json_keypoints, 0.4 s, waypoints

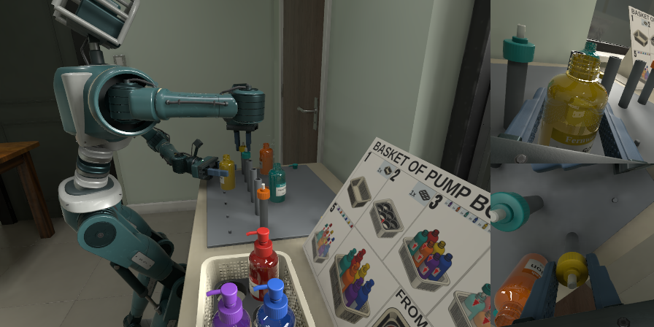R 452 -151 935, 0 0 -100, -54 84 0, 31. L 339 -227 895, 52 -86 0, -86 -52 0, 54. Base. Camera -114 -1010 1241, 52 78 -34, 82 -57 -4
{"right": {"points": [451.8, -150.5, 1055.1, 466.0, -172.2, 935.2, 438.1, -128.9, 935.1]}, "left": {"points": [277.4, -124.3, 895.2, 307.6, -246.1, 894.8, 370.7, -208.2, 895.0]}, "base": [0.0, 0.0, 0.000]}

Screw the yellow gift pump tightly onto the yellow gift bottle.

{"right": {"points": [452.3, -150.4, 1071.1, 464.3, -169.9, 951.1, 439.8, -131.2, 951.1]}, "left": {"points": [277.2, -124.6, 894.9, 311.3, -244.0, 895.0, 366.1, -211.2, 895.1]}}
